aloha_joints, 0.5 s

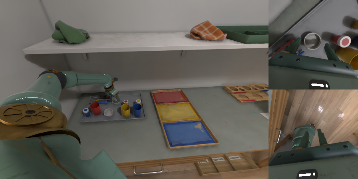R joints 40 59 -49 127 102 -119 97, 361 -270 143, 5 0 -100, 0 -100 0, 30. L joints 60 73 -82 72 105 -56 8, 458 564 60, 26 -2 -97, -7 -100 0, 82. Torso joints 380. Base. Head 41 39. Camera 116 57 628, 58 51 -63, 66 -75 0
[1.043, 1.280, -1.428, 1.260, 1.835, -0.971, 0.142, 0.75, 0.704, 1.025, -0.858, 2.224, 1.782, -2.076, 1.691, 0.27, 0.380, 0.000, 0.000, 0.000, 0.722, 0.682]

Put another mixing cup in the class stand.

[0.991, 1.228, -1.429, 1.187, 1.829, -0.900, 0.091, 0.75, 0.704, 1.025, -0.858, 2.224, 1.782, -2.076, 1.691, 0.27, 0.380, 0.000, 0.000, 0.000, 0.721, 0.682]
